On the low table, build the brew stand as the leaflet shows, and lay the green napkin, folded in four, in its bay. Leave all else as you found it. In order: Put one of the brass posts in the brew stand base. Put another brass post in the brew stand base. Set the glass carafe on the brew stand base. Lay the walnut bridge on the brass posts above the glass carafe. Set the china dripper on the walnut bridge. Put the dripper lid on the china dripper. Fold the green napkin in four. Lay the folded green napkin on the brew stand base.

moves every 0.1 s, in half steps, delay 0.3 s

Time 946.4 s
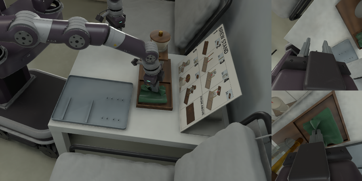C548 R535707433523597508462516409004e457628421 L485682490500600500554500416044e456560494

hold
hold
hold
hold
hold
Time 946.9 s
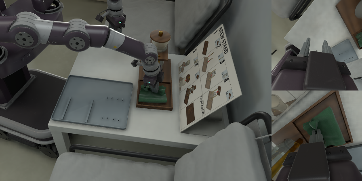C548 R535709433523597509462517409004e456630421 L485682490500600500554500416044e456560494

R498496503506498499510
R496496509513496500518
R496494512517494498500
R496494512518492496500
R492494514522490497500
R492492514524488495500
R493492515522488494500
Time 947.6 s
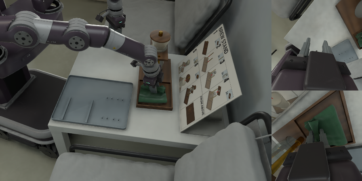C548 R534708436524595518466526410022e457627418 L485682490500600500554500416044e456560494

R493492515520488493505
R493488510515490494500
R492482504509490494496
R491476498505492496500
R490472493500492497500
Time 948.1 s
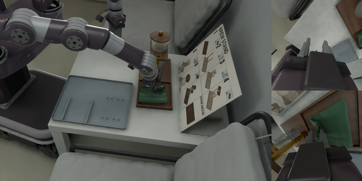C548 R533707440525588539477545414027e457624414 L485682490500600500554500416044e456560494

R493468487492492497500
R492466481487492497504
R491466478481492498500
R492470481476492499500
R492476484477494500500
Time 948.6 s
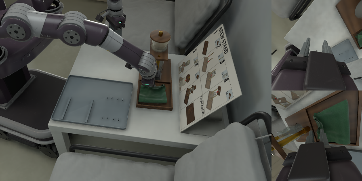C548 R531700438525588540486545412025e456614413 L485682490500600500554500416044e456560494

R494482488480496500500
R495490494487498500500
R498496499494498501505
R498498499
R498498499500500500497
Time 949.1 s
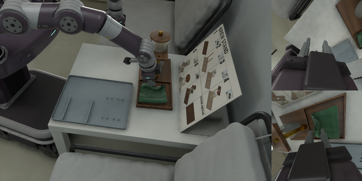C548 R530694434525594525492527404028e454607416 L485682490500600500554500416044e456560494

hold
hold
hold
R501502498498500499500
R505508496494500498493
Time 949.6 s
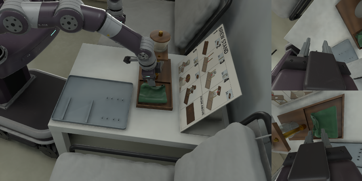C548 R530694433524594524492526404030e454607416 L485682490500600500554500416044e456560494

R510512493491500498500
R512516491488500499494
R512522491485500496500
R514524491484500498494
R516524489484498498500
R516522489484498495497
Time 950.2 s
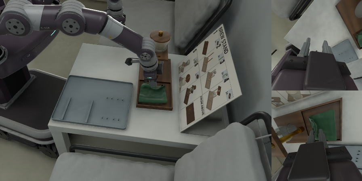C548 R532698432525595516493519402017e456613418 L485682490500600500554500416044e456560494

R514522491485500496500
R513522493487500497500
R508522493491500498500
R504518495
R502514497498500499500
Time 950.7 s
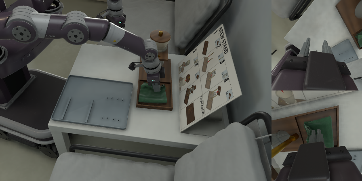C548 R537705429527596502494504400006e457627421 L485681490500600500554500416044e456560494

R501510496
R500506497
R498504499
hold
hold
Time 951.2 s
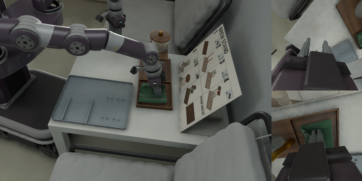C548 R538709428527596499494501400006e456636421 L485682490500600500554500416044e456560494

hold
hold
R497498500498500499508
R499498502498500499520
R498498503
R496498505502500501512
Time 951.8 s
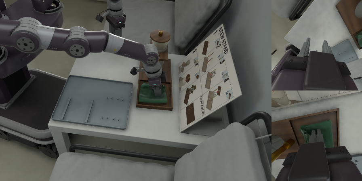C548 R538710428528596499494501400014e456636421 L485682490500600500554500416044e456560494

hold
R498498503500500500512
R499498504
R496498505500500500512
R496498505
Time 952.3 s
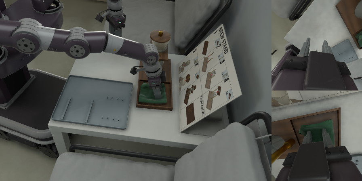C548 R538710429527596499494501400050e455639421 L485682490500600500554500416044e456560494

R496496505500500500512
R496496505
R498496503501500498512
R498498503
hold
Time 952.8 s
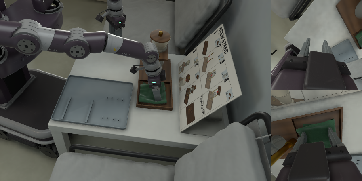C548 R538710431527596499494501400074e455639422 L485682490500600500554500416044e456560494

hold
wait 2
R498492499
R500488497e504480498
R496486495503498500500
R492482494506498499500
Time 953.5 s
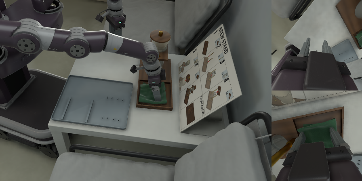C548 R538710431528596499494501400086e455639422 L485682490500600500554500416044e456560494

R489476494506500499500
R488472493504500501500
R487466487504496501500
R483462482503494500500
R477458477500492500500
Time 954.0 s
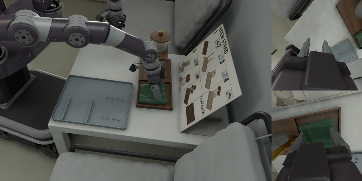C548 R537705430528596503495505400086e457623421 L485682490500600500554500416044e456560494

R473458477499490502500
R471458472497490500500
R469460471497490500500
R464464475497488500500
R460470477497488500500
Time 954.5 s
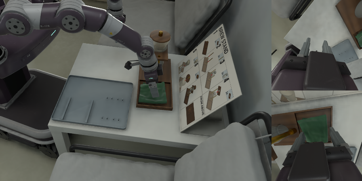C548 R531694424529596506503505400086e454605417 L485682490500600500554500416044e456560494

R455472476496488499500
R451476475496488499500
R449478478496488499500
R449478478494488498500
R449480478493486500500
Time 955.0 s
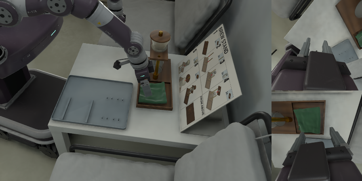C548 R520686417529595506514502401086e447589413 L485682490500600500554500416044e456560494

R450482477494486501500
R450482477496488499500
R450482477496488499500
R452484481494488501500
R455488483494490501500
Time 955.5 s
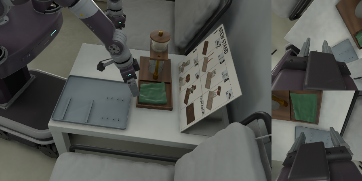C548 R506681411531595505526496404086e439577410 L485682490500600500554500416044e456560494

R464488485497492500500
R471488488497494500500
R479490491497496500500
R485494493499496502500
R492496497
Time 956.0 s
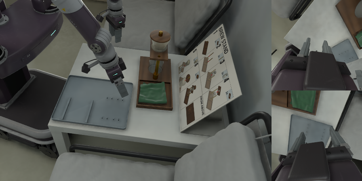C548 R495677406531595504535492407086e431570408 L485681490500600500554500416044e456561494

hold
hold
hold
hold
hold
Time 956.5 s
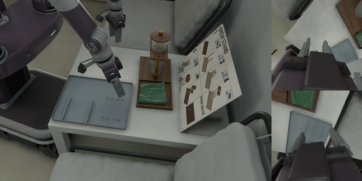C548 R493676406530595504537492407086e430569407 L485682490500600500554500416044e456560494

hold
hold
hold
hold
hold
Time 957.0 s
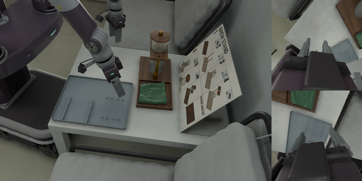C548 R493677406530595504537492407086e430569407 L485681490500600500554500416044e456560494

hold
hold
hold
hold
hold
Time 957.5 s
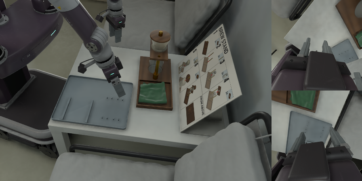C548 R493677406530595504537492407086e430569407 L485681490500600500554500416044e456560494

done
